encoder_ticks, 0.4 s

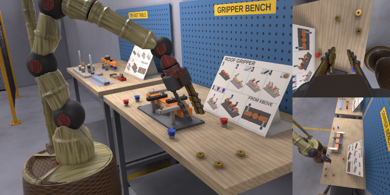R joints 30 -18 30 111 2 36 53, 460 -241 132, 34 -17 -93, -94 -12 -32, 42. Torso joints 80. Base. Camera -118 -1114 521, 39 88 -29, 90 -43 -8
2391,1840,2387,3307,2073,2455,2649,42,80,0,0,2048

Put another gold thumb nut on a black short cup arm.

2495,2005,2366,3179,2053,2629,2175,42,80,0,0,2048
